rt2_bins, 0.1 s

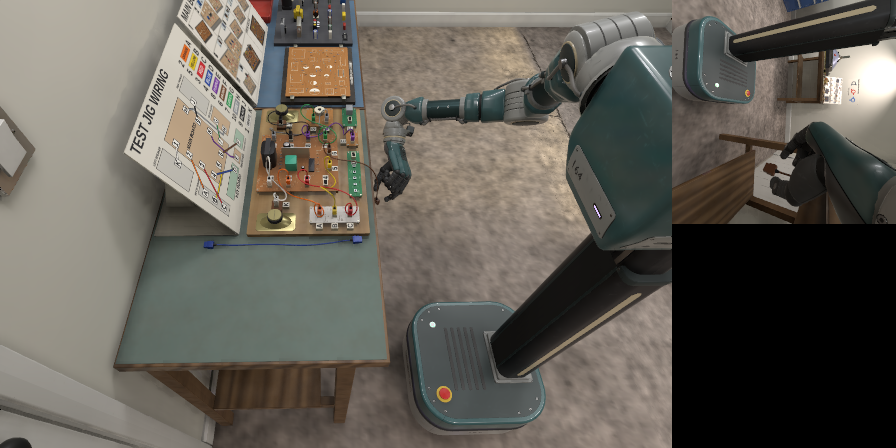R 324 -335 680, 55 41 -73, -61 79 -2, 17, tips 15 25 124, 15 69 125, 7 44 74, -10 41 66, -21 39 59. Base. Camera 485 376 1550, -3 -57 -82, -100 2 1

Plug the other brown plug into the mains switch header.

0 129 129 127 128 127 130 221 128 131 128 128 126 128 128 128 128 128 128 128 128 128 128 128 128 128
